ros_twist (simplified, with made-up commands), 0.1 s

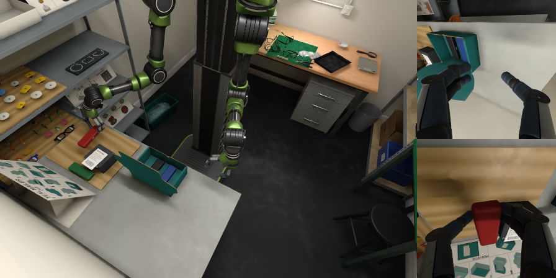R 501 -437 923, 22 16 -96, -8 99 15, 44, tips 0 -30 145, 12 31 146, -12 31 147. L 441 288 1002, 24 -47 -85, 14 88 -45, 54, tips 0 36 145, 12 -35 146, -12 -35 146. Base. Camera 957 467 1979, -55 -24 -80, -47 88 6

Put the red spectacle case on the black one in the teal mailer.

right_twist: {linear: {x: 0.000, y: 0.000, z: 0.000}, angular: {x: 0.00, y: 0.00, z: 0.00}}
right_gripper: {position: 0.029}
right_thumb: {thumb_x: 0.000, thumb_y: 0.000, thumb_z: 0.000}
right_index: {index_x: 0.000, index_y: 0.000, index_z: 0.000}
right_middle: {middle_x: 0.000, middle_y: 0.000, middle_z: 0.000}
left_twist: {linear: {x: 0.000, y: 0.000, z: 0.000}, angular: {x: 0.00, y: 0.00, z: 0.00}}
left_gripper: {position: 0.055}
left_thumb: {thumb_x: 0.000, thumb_y: 0.000, thumb_z: 0.000}
left_index: {index_x: 0.000, index_y: 0.000, index_z: 0.000}
left_middle: {middle_x: 0.000, middle_y: 0.000, middle_z: 0.000}
cmd_vel: {linear: {x: 0.000, y: 0.000}, angular: {z: 0.00}}
